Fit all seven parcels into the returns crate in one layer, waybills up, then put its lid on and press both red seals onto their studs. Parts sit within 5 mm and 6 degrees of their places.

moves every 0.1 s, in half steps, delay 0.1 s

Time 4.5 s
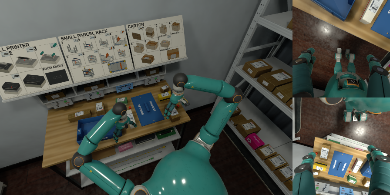C547 R534683394500600500422500438126t500425646i512574647m488574647e605649387 L458711374500600500578500563126t500575645i512426647m488426647e412683323

hold
R500494500 L500494500
R502482498e503484496 L500480498e502498509
R502466498e503466494 L502464498e504488511
R500452498502500500500e501456494 L502452500502500500500e507470505
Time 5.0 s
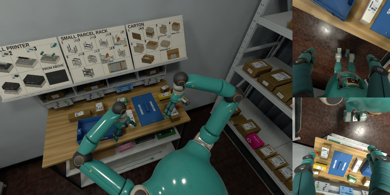C547 R534680394500600500422500438126t500425646i512574647m488574647e605647387 L458708374500600500578500562126t500575645i512426647m488426647e412683324

R500446498e499454492 L500446500e508458499
R500450498e499456492 L498450498e507454497
R500454500e501456494 L500454500e507456495
R500460500e503456496 L502460500e507458497
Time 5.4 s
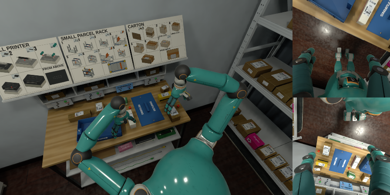C547 R535669394500600501422500438126t500425646i512574647m488574647e604638385 L458697374500600501578500562126t500575645i512426647m488426647e414675324

R500458502e503454496 L500458500e507456495
R498462502e503454496 L500462502e505458493
R498476502e504458499 L498478502e503468493
R497494504498500500500e502478500 L498496502498500500500
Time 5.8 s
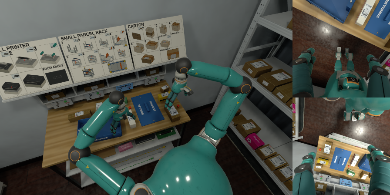C547 R534660394500600501422500438126t500425646i512574647m488574647e604628384 L458688374500600501578499562126t500575645i512426647m488426647e415666323

hold
hold
hold
hold
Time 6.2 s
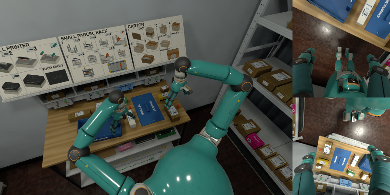C547 R534661394500600500422500438126t500425646i512574647m488574647e605625385 L457689374500600500578500562126t500575645i512426647m488426647e415664323

R506506503500502500500 L497502495500498500500t500495500i500505500m500505500
R513516508500506500500e515516519 L492504490500494500500t500488500i500512500m500512500e491490480
R522528514500508500500 L487508483502490502500t500488500i500512500m500512500e487480463
R531536520500510500500 L484508477502488502500t500490500i500511500m500511500e486474455
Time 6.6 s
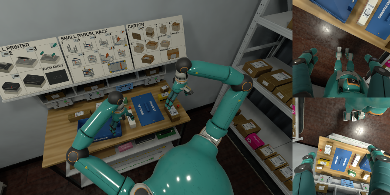C547 R536663395500600500420500440126t500425646i512574647m488574647e606626386 L456689373500600500576500565115t500567646i512435647m488435647e415664321

R538544525500514500500 L482510468502486502500t500493500i500511500m500511500e485478450
R545552531500518500500 L476512463502484502500t500495500i500511500m500511500e484480444
R549558533500518500500 L474512463501482504500t500495500i500511500m500511500e484482442
R549558533500518500500e545572551 L472514462501482504500t500494500i500504500m500504500e488480443
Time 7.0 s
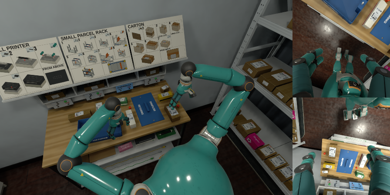C547 R544673401500600500414500449126t500425646i512574647m488574647e615635393 L452692366498600502569501573093t500558646i512448647m488448647e411659310

R547558533500518500500e538584556 L472516462502482502500t500492500i500504500m500504500e491482441
R543554530500518498500e529588554 L474516465500482502500t500491500i500504500m500504500e491492448
R533540520500514498500 L481512472500486502500t500499500
R524526515500510498500 L487506481500490502500t500489499i500513499m500513499
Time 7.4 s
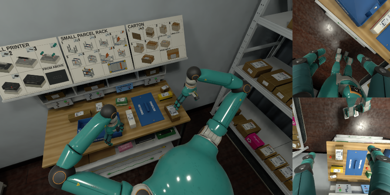C547 R554685408500600500408499461126t500425646i512574647m488574647e623652404 L446695358495600502558502581078t500549646i512454647m488454647e409656298

R518520512500508500500 L490504486500494502500t500498500i500501500m500501500
R516520511500506500500 L492506488500494500500i500501500m500501500
R518522513500506498500e505540515 L492506488500494500500t500502500i500495500m500495500
R520524514500506498500e512530502 L490506486502492502500
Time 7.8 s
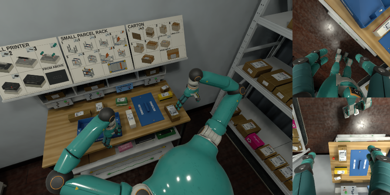C547 R558690410499600500406499466126t500425646i512574647m488574647e625665411 L444696355494600502554502584071t500546646i512458647m488458647e408656294

R522526512500508500500e519528495 L489506484502492502500
R522526510500508500500e521528494 L489504482500492502500
R522526512500508500500e520526491 L489504482500492502500
R524530513500510500500e522530490 L487508481500490502500
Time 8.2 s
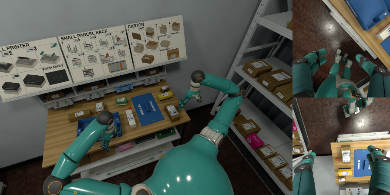C547 R563695413500600499404499471126t500425646i512574647m488574647e628672411 L442697352493600502549502587073t500546646i512456647m488456647e407656290

R534542514500514500500e532538482 L482510474502488502500
R543554518502516498500e539546475 L478512467502484502500
R547560521500518498500e544552470 L474516465502482502500
R547558521500520500500e541544463 L472516464502482502500
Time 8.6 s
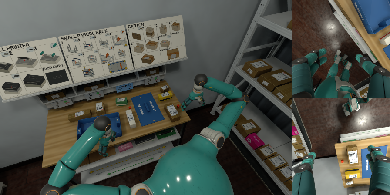C547 R571705416500600500402500482126t500425646i512574647m488574647e635680407 L437700346491600502540502592073t500546646i512456646m488456646e406658283

R548560517500522500500e548536452 L472518462501482504500
R550560513500522500500e547524444 L474516463501482504500
R553560510500520500500e546516437 L476514465502482502500
R555560508502520500500e545512431 L476514465500482502500
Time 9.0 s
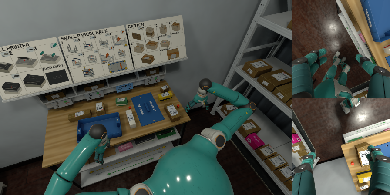C547 R581718420500600499400499497126t500425646i512574647m488574647e645688397 L431704338488599502527501596073t500546646i512456646m488456646e406660273

R556558506502522500500e542502428 L474514463499482504500
R556558504500522498500e535494433 L475514461501482504500
R555558502500522498500e528494438 L474514463501480504500
R555558502500522500500e525506440 L474514465502482502500
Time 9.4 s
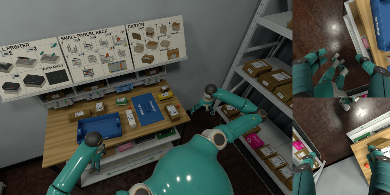C547 R593731421500600500401500513126t500425646i512574647m488574647e653689382 L426707330486599501514501599073t500546646i512456646m488456646e407661262

R556558504500522500500e523516443 L474514465502482502500
R552556504502522500500 L476514465501482504500
R546550503502520500500 L480514468499484504500
R538540501500516500500 L483512472500488502500
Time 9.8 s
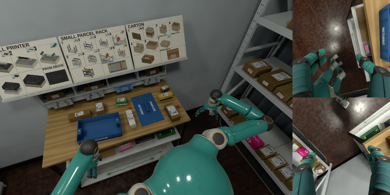C547 R605743421499600500404499529126t500425646i512574647m488574647e658691370 L420710323483599500500500600073t500546646i512456646m488456646e410663253

R528530501500510498500 L485508481500490502500
R518520499500508498500 L490504488
R508510499 L495502493500496500500
R502504500
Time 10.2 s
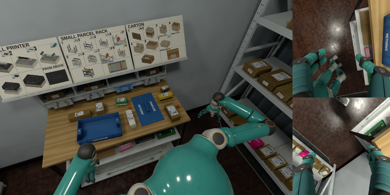C547 R610749421500600500407500537126t500425646i512574647m488574647e659694365 L418711319483598499494500600073t500546646i512456646m488456646e412664248

R500500500 L500500500500500500500
hold
B501499499
B508494493
B520486483
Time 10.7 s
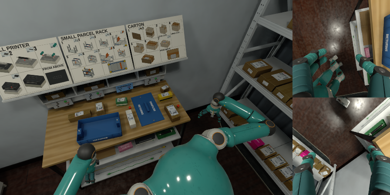C547 R610749421500600500407500537126t500425646i512574647m488574647e659694365 L418711319483598499494500600073t500546646i512456646m488456646e412664247

B530478474
B534474471
B530477474
B520485482
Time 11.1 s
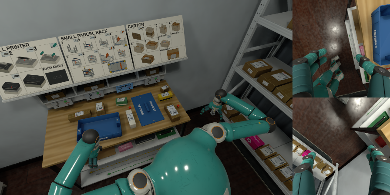C547 R618749430500600500410500543126t500425646i512574647m488574647e663694370 L419711341483598500500500600073t500546646i512455646m488455646e408664269

hold
B500500499
B499500500
B501499498
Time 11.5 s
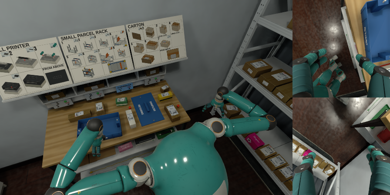C547 R622749434500600500411500546126t500425646i512574647m488574647e665694373 L420711351483598501504500600073t500546646i512455646m488455646e407664281

B503498498
B504497497
B505497496
B506496495
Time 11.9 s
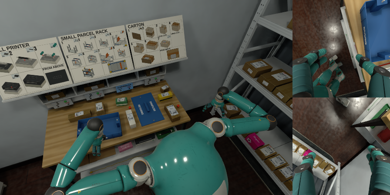C547 R623749435500600500411500546126t500425646i512574647m488574647e665694373 L420711353483598501504500600073t500546646i512455646m488455646e407664282

B506496495
B506495495
B507495495
B507495494
